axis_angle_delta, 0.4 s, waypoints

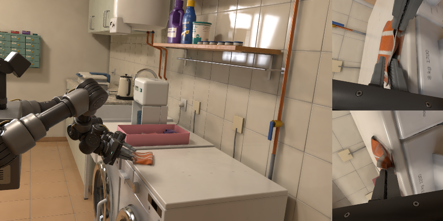R 600 -15 873, 93 5 -36, -36 9 -93, 2. L 631 58 876, 69 -66 -30, -31 11 -95, 12. Base. Camera 168 -1402 1375, 38 91 -18, 92 -38 8

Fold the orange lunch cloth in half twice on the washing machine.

right position: 0.0 0.0 0.0; rotation: 0.19 0.59 -0.78 0.7; gripper: 0.0
left position: 0.0 0.0 0.4; rotation: 0.96 0.07 -0.27 0.8; gripper: 2.0
base: -0.1 0.0 0.0
